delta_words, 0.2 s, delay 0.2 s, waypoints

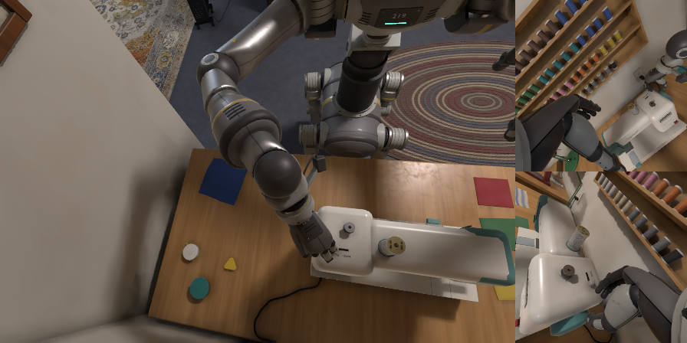R 33 534 67, 0 100 0, 52 0 -85, 31, tips 13 17 104, 20 61 105, 5 61 105, -8 34 53, -18 33 48. L 252 282 192, 0 100 0, 15 0 99, 81, tips 13 10 103, 18 -89 104, 3 -89 105, -11 -90 102, -24 -88 86. Camera 828, -15 91 38, 99 16 0

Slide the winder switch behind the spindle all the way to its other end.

R down 10 tipaway 0 close 1t499500500i500499500m500500500r500499502l501499501 L down 1 near 1 tipaway 0
